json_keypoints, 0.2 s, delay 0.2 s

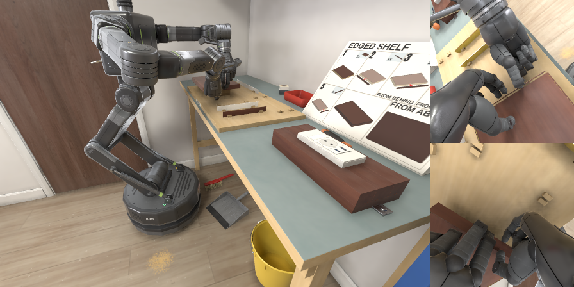R 396 -61 918, -23 94 -25, 12 -23 -97, 8, tips 17 31 107, 18 63 108, 6 45 63, -10 43 56, -22 41 51. L 437 -36 940, -12 32 -94, -34 88 34, 43, tips 15 -18 125, 24 -76 125, 7 -75 126, -10 -40 66, -21 -39 60. Base. Camera 477 -1009 1147, -8 87 -49, 100 7 -3
{"right": {"points": [423.2, -173.4, 948.0, 394.3, -57.3, 931.3, 397.7, -63.9, 903.9], "thumb": [17.1, 30.5, 106.7], "index": [18.1, 62.5, 108.1], "middle": [6.1, 45.3, 62.5], "ring": [-9.7, 42.8, 56.2], "little": [-22.2, 41.4, 50.9]}, "left": {"points": [451.3, -73.8, 1052.8, 425.9, -8.1, 950.6, 447.1, -63.1, 929.3], "thumb": [15.2, -18.0, 124.5], "index": [23.7, -75.9, 125.5], "middle": [6.7, -75.5, 125.6], "ring": [-9.8, -40.0, 65.9], "little": [-21.5, -38.7, 59.7]}, "base": [0.0, 0.0, 0.000]}

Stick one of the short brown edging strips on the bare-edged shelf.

{"right": {"points": [422.6, -172.5, 949.4, 394.1, -57.4, 928.7, 396.6, -62.0, 909.4], "thumb": [16.7, 37.4, 103.1], "index": [19.7, 53.4, 103.1], "middle": [6.1, 45.3, 62.4], "ring": [-10.2, 42.8, 56.7], "little": [-22.0, 41.5, 50.8]}, "left": {"points": [450.3, -73.1, 1052.7, 425.0, -7.3, 950.5, 446.2, -62.4, 929.1], "thumb": [15.4, -17.8, 124.5], "index": [23.6, -75.3, 125.4], "ring": [-9.9, -39.9, 65.5], "little": [-21.3, -38.7, 59.7]}, "base": [0.1, 0.1, 0.000]}
